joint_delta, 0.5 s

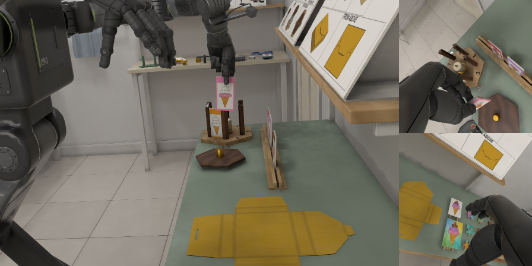R joints 81 77 -46 132 -103 102 -118, 360 -332 1163, 0 0 -100, 97 -26 0, 96, tips 15 -12 123, 21 106 124, 4 106 125, -13 107 122, -28 104 102. L joints 92 40 -90 96 77 -104 133, 488 217 1008, -5 -31 -95, -18 -93 31, 0, tips 15 -35 126, 21 -48 121, 4 -48 118, -9 -38 59, -21 -38 54. Torso joints 336. Camera 522 -1020 1259, -10 95 -31, 99 7 -9

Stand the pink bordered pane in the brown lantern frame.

R496502498502497496501500 L514552472461540489620500t500482494i499505497m501505497r500500500l500500501 T502
